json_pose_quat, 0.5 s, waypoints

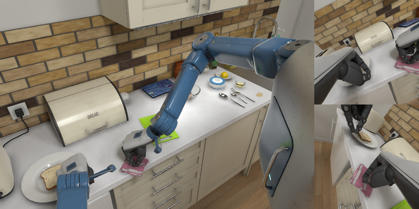R 614 -238 933, 3 1 -100, 100 1 3, 0, tips 20 60 177, 24 73 179, 9 64 89, -14 61 79, -31 59 72. L 749 -73 1010, -1 -31 -95, -70 68 -21, 0, tips 20 -58 175, 25 -75 178, 9 -62 96, -14 -59 86, -30 -57 78. Camera 370 439 1765, 16 -80 -58, -98 -19 -2
{"right": {"position": [0.614, -0.238, 0.933], "rotation": [0.008, 0.703, 0.711, 0.014], "gripper": 0.000, "thumb": [0.020, 0.060, 0.177], "index": [0.024, 0.073, 0.179], "middle": [0.009, 0.064, 0.089], "ring": [-0.014, 0.061, 0.079], "little": [-0.031, 0.059, 0.072]}, "left": {"position": [0.749, -0.073, 1.010], "rotation": [0.063, 0.374, -0.914, 0.142], "gripper": 0.000, "thumb": [0.020, -0.058, 0.175], "index": [0.025, -0.075, 0.178], "middle": [0.009, -0.062, 0.096], "ring": [-0.014, -0.059, 0.086], "little": [-0.030, -0.057, 0.078]}}

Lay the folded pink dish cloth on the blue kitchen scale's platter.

{"right": {"position": [0.611, -0.236, 0.970], "rotation": [0.005, 0.698, 0.716, 0.012], "thumb": [0.025, 0.093, 0.162], "index": [0.029, 0.040, 0.162], "middle": [0.009, 0.063, 0.089], "ring": [-0.015, 0.061, 0.080], "little": [-0.030, 0.059, 0.073]}, "left": {"position": [0.750, -0.072, 1.010], "thumb": [0.021, -0.060, 0.175], "index": [0.025, -0.073, 0.178], "ring": [-0.014, -0.059, 0.085]}}
